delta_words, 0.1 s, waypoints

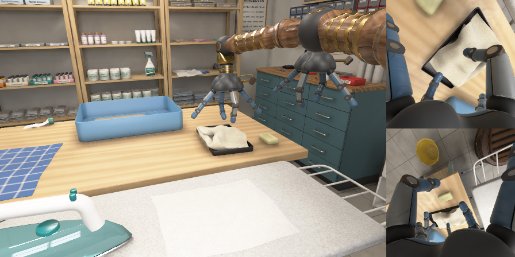R 424 242 926, 0 100 0, -79 0 -62, 75, tips 0 -47 179, 146 0 158, 0 47 179, -146 0 158. L 140 333 1027, 4 98 -17, 24 -17 -96, 79, tips 0 54 179, 142 0 161, 0 -45 179, -146 0 158. Camera 424, -1 35 94, 100 2 0

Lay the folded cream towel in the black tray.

R right 1 ccw 1 close 1t500499500i501500500m500500500r500500500 L left 3 away 4 tipaway 0 close 13t500492500i503500497m500509500r500500500
